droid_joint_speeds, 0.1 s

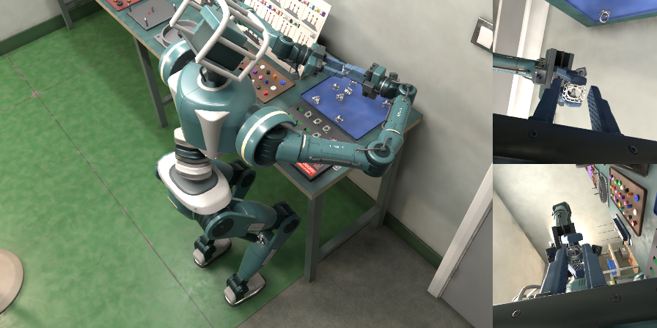R joints 73 46 -76 76 -9 78 -1, 484 -110 191, -28 96 4, -4 3 -100, 20. L joints 95 29 -95 120 -151 41 73, 468 -92 191, 58 -74 -34, 79 62 0, 36. Torso joints 264. Base. Camera -522 -972 1343, 34 52 -78, 79 -61 -7

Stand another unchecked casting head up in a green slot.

[0.00, 0.00, 0.00, -0.01, 0.00, 0.01, 0.00, 0.86, -0.01, -0.01, 0.00, -0.02, -0.01, -0.01, 0.00, 0.79, 0.000, 0.000, 0.000, 0.00]
